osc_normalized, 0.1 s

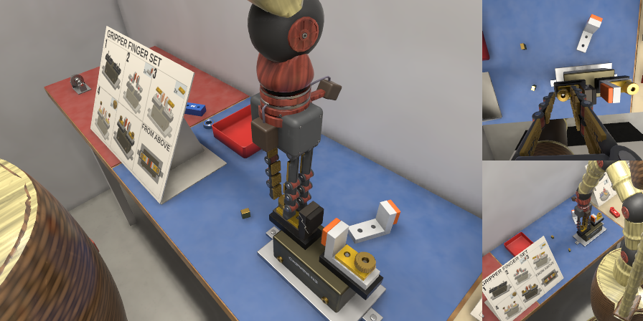R 428 -253 144, 0 0 -100, -32 -95 0, 34. Camera 100 -436 554, 58 47 -66, 57 -82 -9

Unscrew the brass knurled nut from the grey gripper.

[0.000, 0.000, 0.000, 0.000, 0.000, 0.000, 0.79]
